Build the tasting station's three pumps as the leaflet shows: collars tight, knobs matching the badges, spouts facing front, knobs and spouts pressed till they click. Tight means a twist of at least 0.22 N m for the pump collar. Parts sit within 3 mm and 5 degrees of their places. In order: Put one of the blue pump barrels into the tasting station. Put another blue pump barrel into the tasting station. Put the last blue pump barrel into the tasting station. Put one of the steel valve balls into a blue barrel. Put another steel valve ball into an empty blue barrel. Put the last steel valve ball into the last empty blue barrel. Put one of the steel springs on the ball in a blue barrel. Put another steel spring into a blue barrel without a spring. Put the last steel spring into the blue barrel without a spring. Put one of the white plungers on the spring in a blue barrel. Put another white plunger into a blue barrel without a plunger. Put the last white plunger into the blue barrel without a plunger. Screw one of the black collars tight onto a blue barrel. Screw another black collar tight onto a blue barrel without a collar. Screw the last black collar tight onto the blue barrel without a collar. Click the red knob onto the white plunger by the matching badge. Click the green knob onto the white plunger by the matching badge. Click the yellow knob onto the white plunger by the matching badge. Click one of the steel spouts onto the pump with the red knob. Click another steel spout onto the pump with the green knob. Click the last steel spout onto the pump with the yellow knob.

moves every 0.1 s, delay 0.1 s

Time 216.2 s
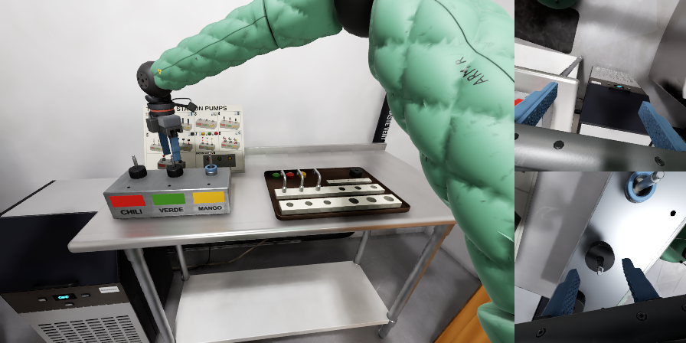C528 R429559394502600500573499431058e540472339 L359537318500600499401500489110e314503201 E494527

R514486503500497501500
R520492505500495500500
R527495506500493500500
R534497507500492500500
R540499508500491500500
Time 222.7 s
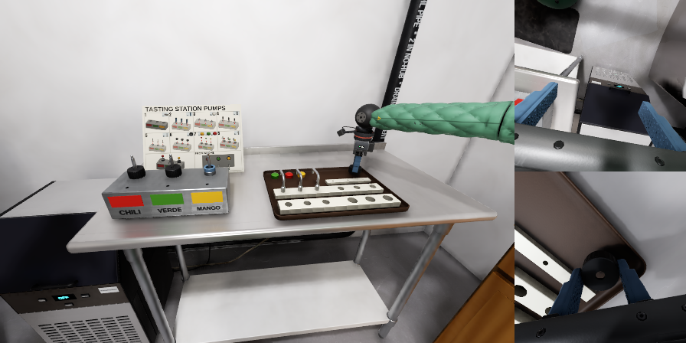C528 R596592437499600501541500591046e651521324 L357536318500600499401500489110e312504201 E494527

R474484491500486500500e490491507
R466482489500485500500e488491509
R460481487500485500500e486491510
R455481485500484500500e484490511
R454481485500484501500e483492513
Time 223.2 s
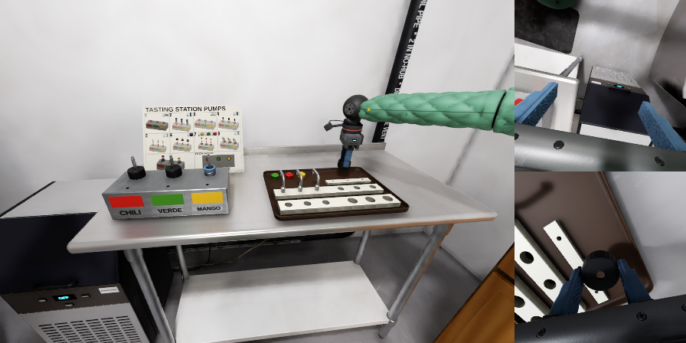C528 R579584432500600501514499599046e648516325 L357537318500600499401500489110e312504201 E494527

R452480485500483501500e480489514
R452481484500482500500
R451481484500482500500
R449482484499482501500
R450483485499482501500e473490517
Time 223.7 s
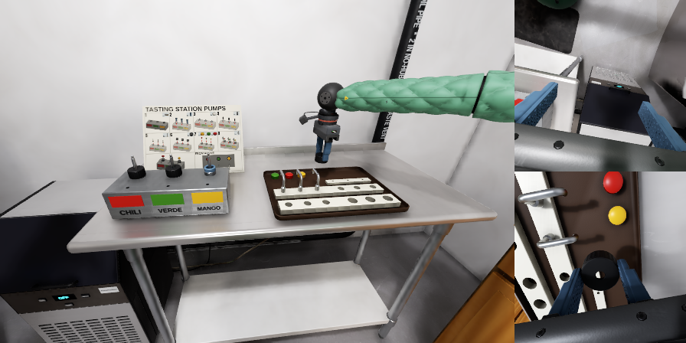C528 R550573423500600501477499597046e637509332 L358537318500600499401500489110e313504201 E494527

R451483485500481500500e471488516
R451482484500481500500e471491517
R451483483500481501500e470492517
R450484484500481501500e468492517
R451486484500482500500e467494518
